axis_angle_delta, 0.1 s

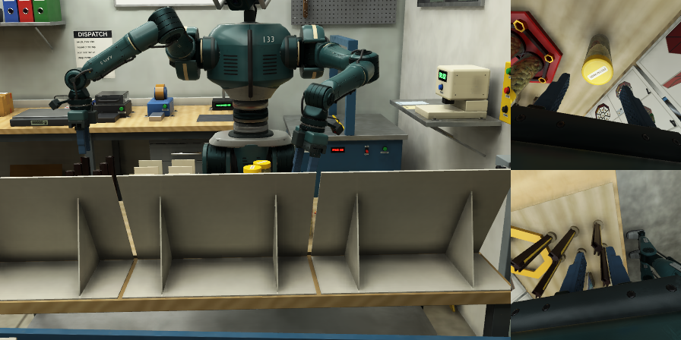R 357 -503 200, 1 0 -100, -100 1 -1, 32. L 602 129 179, 6 -20 -98, 95 30 -1, 76. Base. Camera 2002 -12 597, -96 1 -28, 2 100 -1

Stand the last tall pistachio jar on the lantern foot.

right position: 0.0 0.0 0.0
left position: -0.1 0.1 -1.9; rotation: 0.73 -0.69 0.02 0.5
base: 0.0 0.0 0.0
